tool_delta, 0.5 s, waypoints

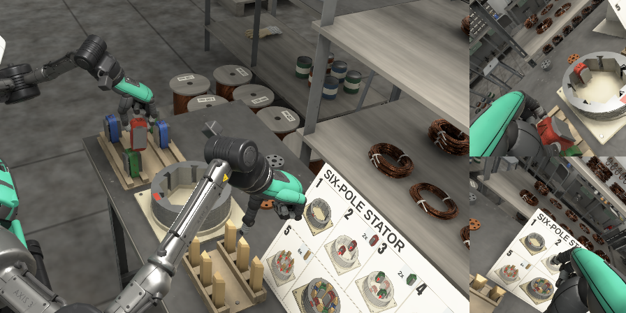R 100 667 667, 0 100 0, 88 0 48, 72, tips 15 -12 123, 15 106 124, 6 44 75, -10 40 66, -21 39 59. L -208 750 1062, -6 100 -6, -95 -8 -31, 20, tips 15 -23 124, 15 -71 125, 6 -45 63, -10 -42 56, -22 -41 51. Camera 1742, 3 62 79, 100 -4 0

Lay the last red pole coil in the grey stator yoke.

R500500500500500500499t500500500i500500500m500499500r500500500l501500500 L566481498500511411485t502476493i504524493m500500500r500500500l501500501
